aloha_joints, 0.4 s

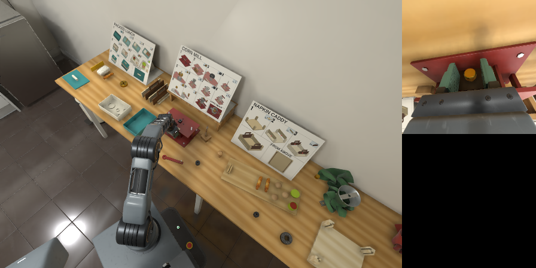R joints 43 52 78 -10 39 37, 471 -413 31, 6 -20 -98, 96 28 0, 45. Torso joints 530. Base. Camera -142 -107 1121, 39 -35 -85, -60 -80 5
[0.755, 0.915, 1.367, -0.167, 0.682, 0.649, 0.47, 0.530, 0.000, 0.000, 0.000]

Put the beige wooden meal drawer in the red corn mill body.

[0.749, 0.844, 1.410, -0.164, 0.706, 0.648, 0.47, 0.530, 0.000, 0.000, 0.000]
